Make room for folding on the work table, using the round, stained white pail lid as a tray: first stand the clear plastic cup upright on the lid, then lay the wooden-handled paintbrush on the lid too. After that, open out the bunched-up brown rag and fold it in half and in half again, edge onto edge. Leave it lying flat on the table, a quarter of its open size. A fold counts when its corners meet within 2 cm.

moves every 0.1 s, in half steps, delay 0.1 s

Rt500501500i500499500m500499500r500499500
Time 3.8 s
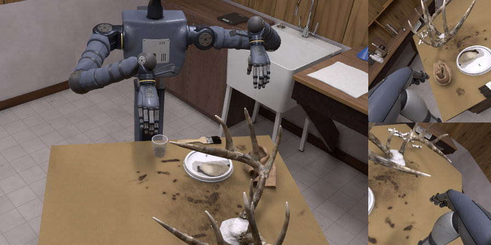C534 R487728584500600500516500401096t515488623i521606624m504606625r487607622l472604602e414716630 L588714653500600500484500599096t515512623i521394624m504394625r487393622l472396602e619707737

R505514524500494500500t500502500r500496500l500497502
R515538561500486500500t500511503i500495502m500496501r500496500
R522554587500482500500t500503501i500497501m500496500
R524558593500480500500i500498501
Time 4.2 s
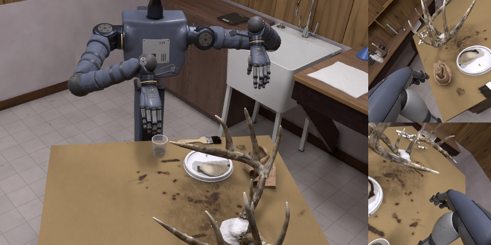C534 R490734593500600500523500403095t515493625i521603625m504604626r488603622l472602604e412719631 L588714653500600500484500599096t515512623i521394624m504394625r487393622l472396602e619707737

R521562589500480500500t500497499
R519568580502482500500
R516578559502486500500e488544518
R508586530e486540519
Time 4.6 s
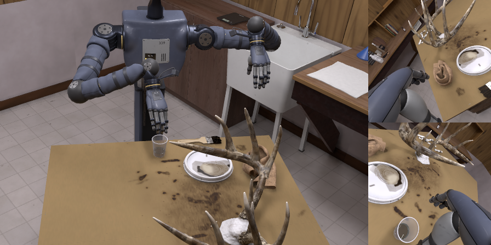C534 R494748611500600500536500407095t515492624i521602625m504602625r488602622l472601604e410730634 L588714653500600500484500599096t515512623i521394624m504394625r487393622l472396602e619707737

R502566511
R500530502
hold
hold
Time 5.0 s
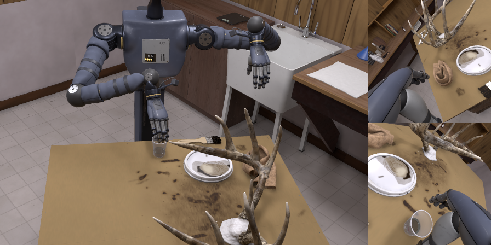C534 R495759614500600500538500407095t515492624i521602626m504602625r488602622l472601604e408736637 L588714653500600500484500599096t515512623i521394624m504394625r487393622l472396602e619707736

R500502500
R500524498
R498548498
R497560497
R498556498
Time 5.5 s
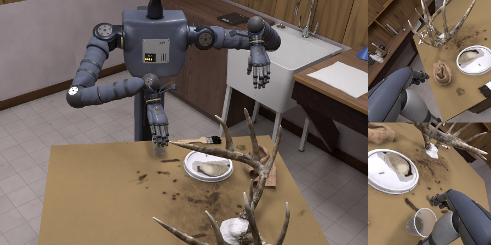C534 R495766613500600500538500407095t515492624i521602626m504602625r488602622l472601604e407739638 L588714653500600500484500599096t515512623i521394624m504394625r487393622l472396602e619707736

R500534500
hold
hold
Rt500506500i500498500m500496500r500496500l500497502
Ri500497500m500495500r500495500
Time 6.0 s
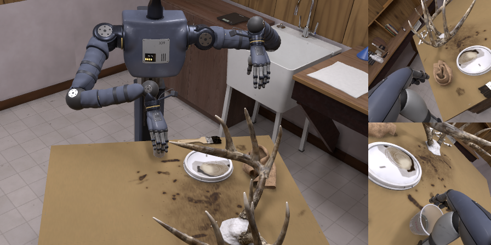C534 R495772613500600500538500407095t515492624i521602626m504602625r488602622l472601604e406742641 L588714653500600500484500599096t515512623i521394624m504394625r487393622l472396602e619707736

Rt500506500i500496500m500495500r500495500l500497502
Rt500506500i500496500m500495500r500495500l500498501
Rt500506500i500496500m500495500r500495500l501497501
Rt500506500i500497500m500495500r500495500l501495502
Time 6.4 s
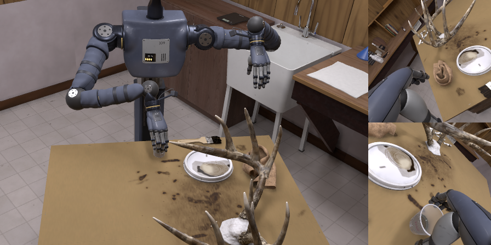C534 R495772613500600500538500407082t515499624i521597626m504596625r488597622l472597606e406742641 L588714653500600500484500599096t515512623i521394624m504394625r487393622l472396602e619707736

Rt500506500i500497499m500495500r500495500l500495502
Rt500506500i500497500m500495500r500495500l500494501
Rt500506500i500496500m500495500r500495500l500495501
Rt500505500i500495500m500495500r500495500l500497500
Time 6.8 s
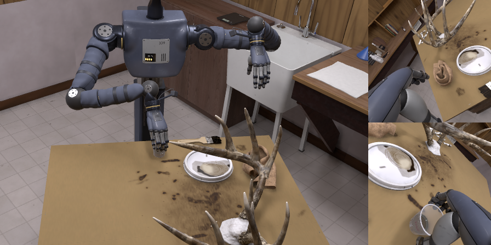C534 R495772613500600500538500407071t515506624i521593625m504590625r488591622l473590609e406742641 L588714653500600500484500599096t515512623i521394624m504394625r487393622l472396602e619707737

Rt500505500m500495500r500495500
Rt500504500i500496500m500495500r500495500
Rt500504500i500495500m500495500r500495500l499503498
Rt500499500i500495500m499500500r500495500l499503498
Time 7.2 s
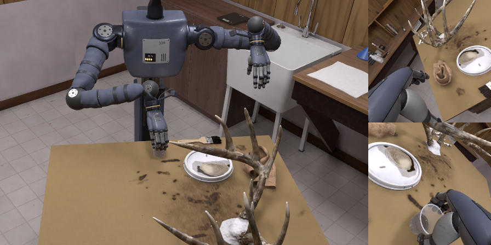C534 R495772613500600500538500407059t515512624i521587625m504584625r488584622l474583611e406742641 L588714653500600500484500599096t515512623i521394624m504394625r487393622l472396602e619707736

Ri500495500m500501500r500495500l499508498
Ri500495500r500495500
Ri500499500r500495500
Rt500506500i500499500m500498500r499500500
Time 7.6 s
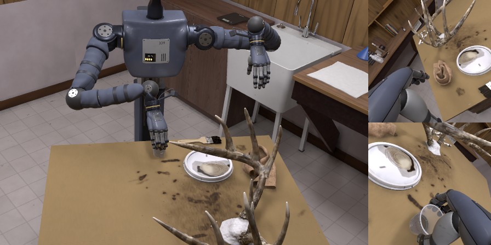C534 R495772613500600500538500407058t515510624i521582625m504584625r488578622l473588610e406742641 L588714653500600500484500599096t515512623i521394624m504394625r487393622l472396602e619707736

Rt500511500i500497500m500497500r500502500
Rt501513499i500495499m500496499
Ri500494499
Rt500511499i500492499m500495499r500499500
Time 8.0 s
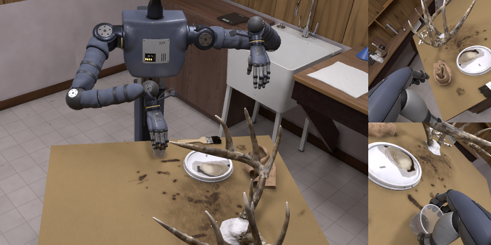C534 R495772613500600500538500407054t515514624i521582625m504583625r488578622l473591609e406742641 L588714653500600500484500599096t515512623i521394624m504394625r487393622l472396602e619707736

Rr500498500
hold
hold
R500470500
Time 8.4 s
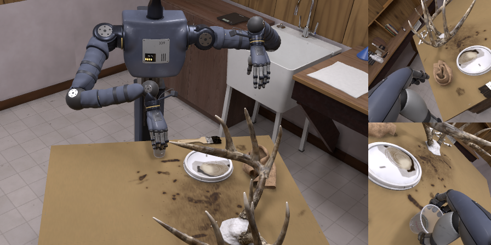C534 R495772613500600500538500407052t515515624i521581625m504582625r488577622l473591609e406742641 L588714653500600500484500599096t515512623i521394624m504394625r487393622l472396602e619707736

R506442499
R529444500500498500500
R551464499500496500500e550478478
R570484497500494500500e564482481
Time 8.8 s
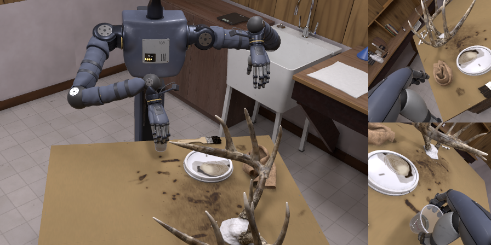C534 R497763613500600500538500408052t515515624i521581625m504582625r488576622l473591609e410739638 L587714653500600500484500599096t515512623i521394624m504394625r487393622l472396602e619707736

R582496498500494500500
R587500497500492500500
R587502497500492500500
R586502499498494500500
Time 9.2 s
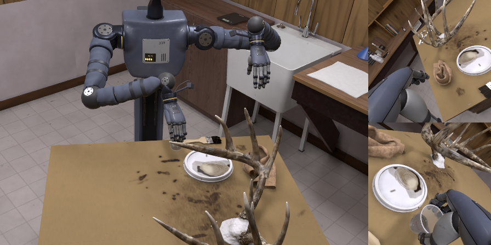C534 R514761612500600500543501410052t515515624i521581625m504582625r488576622l473591609e426736635 L588714653500600500484500599096t515512623i521394624m504394625r487393622l472396602e619707737

R588502499498494498500
R587502497500494498500e575478504
R580500497500494500500e564462500
R549498499498496500500e538464496
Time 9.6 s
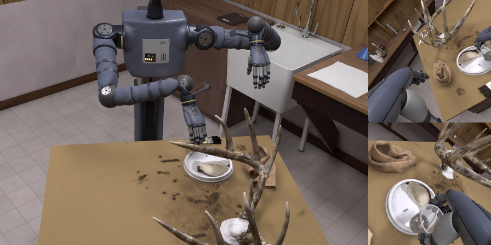C534 R534762612500600501547501412052t515515624i521581625m504582625r488576622l473591609e443733635 L588714653500600500484500599096t515512623i521394624m504394625r487393622l472396602e619707736

Rt502510499e509486498
R498500500
hold
hold
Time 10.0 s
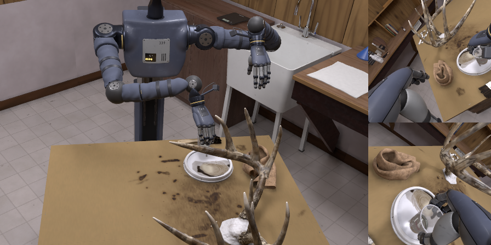C534 R540762611499600500549500413052t516515624i521581625m504582625r488576622l473591609e448729635 L588714653500600500484500599096t515512623i521394624m504394625r487393622l472396602e619707736

hold
hold
hold
hold
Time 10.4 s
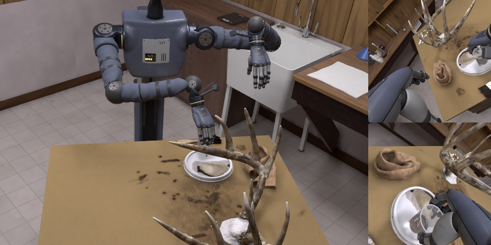C534 R540762611500600500549500413052t516515624i521581625m504582625r488576622l473591609e448729635 L588714653500600500484500599096t515512623i521394624m504394625r487393622l472396602e619707736

R504516501t499510499e500496498
R512534501e505488497
R510534500e502492498
R506522501t500508499i500495500m500498500e500492498
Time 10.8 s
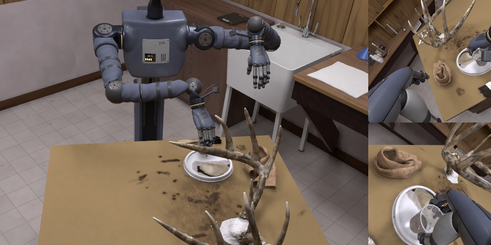C534 R541765611500600500549500413052t516515624i521581625m504582625r488576622l473591609e449728635 L587714653500600500484500599096t515512623i521394624m504394625r487393622l472396602e619707737

R502512500t500503500i500498500m500499500
Rt501499500i500501500m500501500r500501500l500501500
Rt501498500i500502500m500502500r500503500l500502499
Rt500497500i500503500m500503500r500504500l500504499
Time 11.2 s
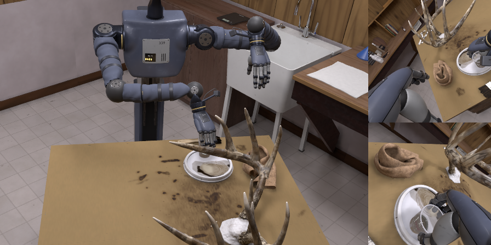C534 R542769611500600500549500413053t515514624i521581625m504583625r488576622l473591609e449727635 L588714653500600500484500599096t515512623i521394624m504394625r487393622l472396602e619707737

Rt500496500i500504500m500504500r500505500l500505498
Rt500487500i500511500m500511500r500516500l500507497
Rt500487500i500511500r500516500l499508496
Rl499504498
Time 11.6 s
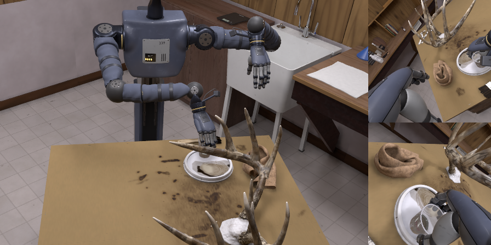C534 R542769611500600500549500413061t516510624i521585625m504586625r488581622l473594607e449727635 L588714653500600500484500599096t515512623i521394624m504394625r487393622l472396602e619707736

Rl500501500
Rl500497502
hold
hold
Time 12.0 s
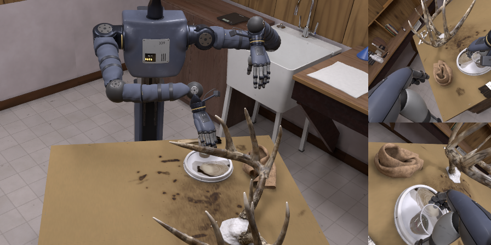C534 R542769611500600500549500413082t516498624i521595625m504595625r488596622l472599605e449727635 L588714653500600500484500599096t515512623i521394624m504394625r487393622l472396602e619707736

R498458502e497456487
R497420505e497408477
R492420525500508500500e498402481
R485446548500518500500e502436492
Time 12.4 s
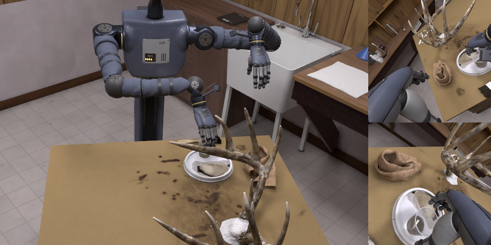C534 R542760612500600500549500413082t515498624i521595625m504595625r488596622l472596607e448717632 L588714653500600500484500599096t515512623i521394624m504394625r487393622l472396602e619707736

R480472571500526500500e510472500
R474492589502532500500e520492504
R472502598502536500500e531488509
R475502593500534502500e538482513
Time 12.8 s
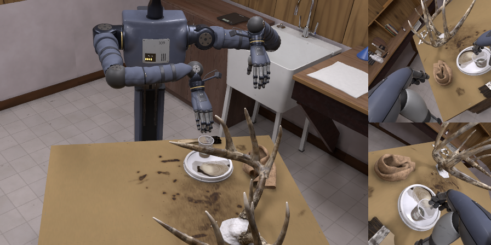C534 R539753624501600500535500406082t515498624i521595625m504595625r488596622l472596607e450708631 L588714653500600500484500599096t515512623i521394624m504394625r487393622l472396602e619707737

R486500556500522502500e528488510
R493502521e510496502
hold
hold
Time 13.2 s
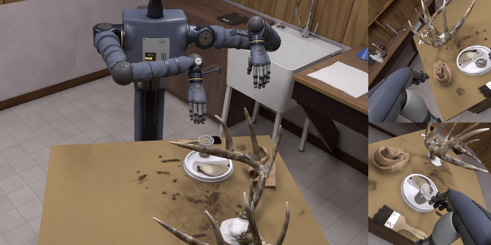C534 R534753639500600499516499401082t515498624i521595625m504595625r488596622l472596607e455706633 L588714653500600500484500599096t515512623i521394624m504394625r487393622l472396602e619707736

hold
Rt500499500i499502500m500494499r500499500
Rt499496500i497505500m500474492r500482498l501493503
Rt499492499i495508499m501454471r501454481l504466501
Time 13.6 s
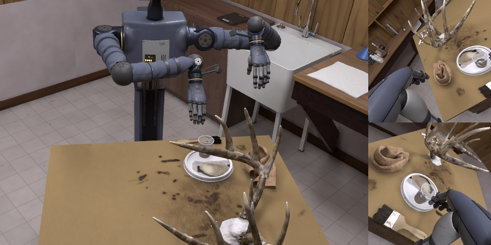C534 R534753639500600500516500401082t515498624i521596625m504594625r488596622l472596607e455706633 L588714653500600500484500599096t515512623i521394624m504394625r487393622l472396602e619706737

Rt500491499i495508499m502458455r502448456l507445481
Rm502476459r502466450l505452456
R500500500m501493477r501489468l502479455
Rr501499489l500497473
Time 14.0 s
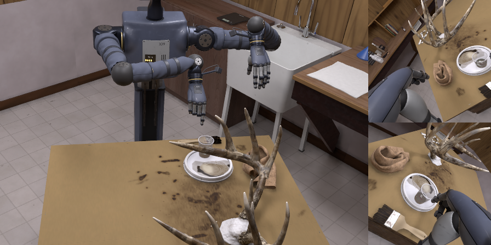C534 R534753639500600500516500401072t515488623i516605624m506545582r489541581l478541589e455706633 L588714653500600500484500599096t515512623i521394624m504394625r487393622l472396602e619706737

Rr500500498l501501493
Rr500500496l501500496
Rr500500498
Rr500500498
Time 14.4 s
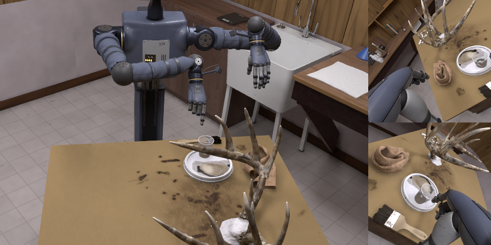C534 R534753639500600500516500401072t515488623i515606624m506543575r490540569l479538562e455706633 L588714653500600500484500599096t515512623i521394624m504394625r487393622l472396602e619706737

Rr500500498
hold
R500506500t500512502i500488502
R500518500t500516501i500483499
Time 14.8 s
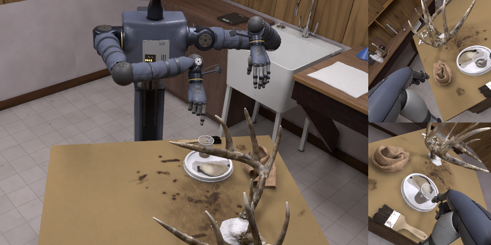C534 R534753639500600500516500401072t515488623i515606624m506543575r490540566l479539560e455706633 L588714653500600500484500599096t515512623i521394624m504394625r487393622l472396602e619706737

R500530500500498500500t500515498i500484497
R500538500t500511493i500488488
R500544500t501511485i501488484
R500554498t501510485i501490487
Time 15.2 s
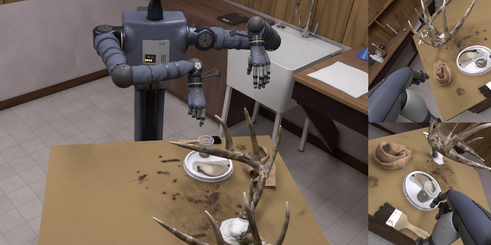C534 R534759639500600500517500401044t515506622i515585620m506543575r490540566l479539560e455709633 L588714653500600500484500599096t515512623i521394624m504394625r487393622l472396602e619706737

R500564498t501511489i501490494e497552505
R498576498t500511495i500494499e492578510
R498568498t499503498i500499499m500500499r500500499l500500499e491578514
R498536498i500498500r501500500l500501500
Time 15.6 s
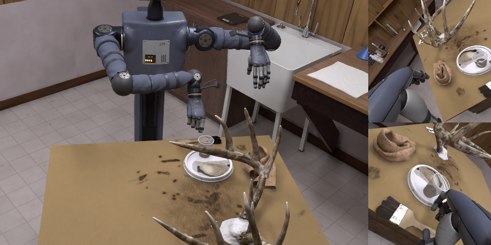C534 R535771639500600500517500401026t517518607i516573608m506543575r490540566l479539560e455721634 L588714653500600500484500599096t515512623i521394624m504394625r487393622l472396602e619706737

R500510500t500501500i500497500r500500501l500500501
Rr500500501l500500501
Rt501503500
Rt500501500r500500499
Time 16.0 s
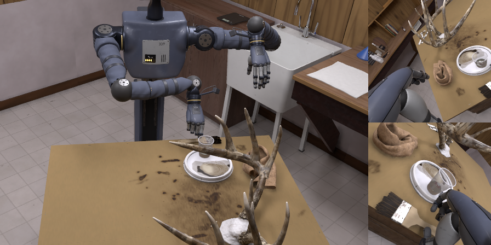C534 R535778638500600500517500401020t516522607i517569608m506543574r490540567l479539560e454726636 L588714653500600500484500599096t515512623i521394624m504394625r487393622l472396602e619706737

R500508500t500501500e497514503
R500532500i500498500e493544513
R498548500t501503499i501496499m500500499r500500498l500500498e492560519
R498540500t500501500i500499500m500500501r499500500l501500500e492550517
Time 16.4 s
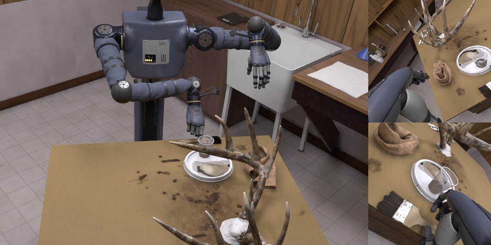C534 R535781638500600500517500401018t516523607i517569608m506543574r490540566l479539560e454730637 L588714653500600500484500599096t515512623i521394624m504394625r487393622l472396602e619706737

R500526500t501502500i500501500r500500501e494530511
R500522500r500500501l500500501e496518507
R500518500
R500510500
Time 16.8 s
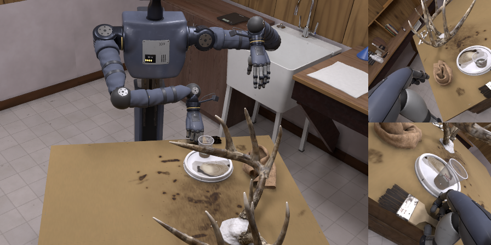C534 R535788638500600500517500401015t517525606i517568608m506543575r490540566l479539560e453738640 L588714653500600500484500599096t515512623i521394624m504394625r487393622l472396602e619706737

hold
hold
Rt500499500
Rt500504500i500497501e497512505
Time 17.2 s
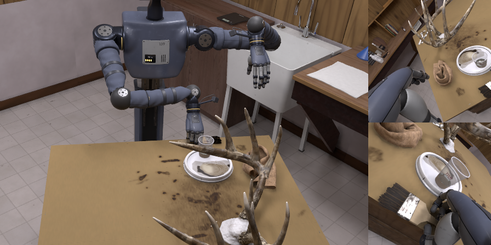C534 R535789638500600500517500401015t517526606i517568607m506543575r490540566l478539560e452739640 L588714653500600500484500599096t515512623i521394624m504394625r487393622l472396602e619706737

Rt500505500i500496501
Ri500496500
Ri500495500
Ri500495500
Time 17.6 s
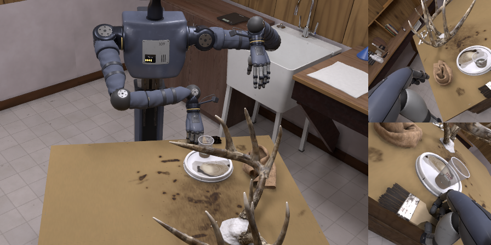C534 R535789638500600500517500401010t517529606i517565608m506543575r490540566l478539560e452740641 L588714653500600500484500599096t515512623i521394624m504394625r487393622l472396602e619706737

Rt500501500
Rt500502500i500500501
Rt500500499i500498499m500500499l501500499
Rt501503498i501496498m500500497r500500497l501500497
